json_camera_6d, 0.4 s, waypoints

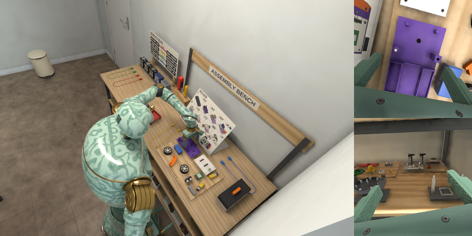R -63 612 1198, 81 -32 49, 58 51 -64, 110. L 101 172 1349, 5 81 59, -82 37 -44, 103. Base. Camera 2033, 9 -67 -74
{"right": {"position": [-0.063, 0.612, 1.198], "rotation": [0.043, -0.802, -0.595, 0.579, 0.505, -0.640], "gripper": 0.110}, "left": {"position": [0.101, 0.172, 1.349], "rotation": [0.572, 0.460, -0.679, -0.819, 0.373, -0.436], "gripper": 0.103}, "base": [0.000, 0.000, 0.000]}

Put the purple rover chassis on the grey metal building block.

{"right": {"position": [-0.063, 0.612, 1.198], "rotation": [0.042, -0.802, -0.595, 0.579, 0.505, -0.640], "gripper": 0.110}, "left": {"position": [0.093, 0.207, 1.387], "rotation": [0.565, 0.463, -0.683, -0.824, 0.367, -0.432], "gripper": 0.103}, "base": [0.000, 0.000, 0.000]}
